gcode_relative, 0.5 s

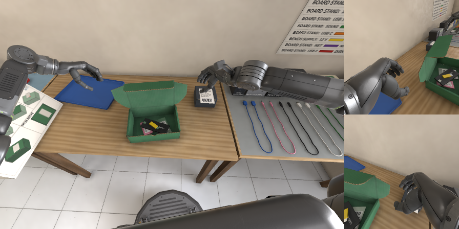R 519 -213 1011, 20 46 -87, 98 -13 16, 44, tips 15 17 124, 21 76 125, 4 77 125, -12 77 121, -28 78 110. L 608 248 1008, -15 -43 -89, -78 61 -16, 44, tips 15 -18 124, 21 -76 126, 4 -76 125, -13 -77 122, -28 -79 109. Base. Head -9 51. Camera 76 -12 1413, 60 -10 -79, -16 -99 0

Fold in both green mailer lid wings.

T1 G91 G1 X31.5 Y0.9 Z8.6 A0.2 B6.6 C3.0 S43.7
T2 G91 G1 X-5.1 Y-4.1 Z3.5 A0.5 B2.0 C7.5 S43.5
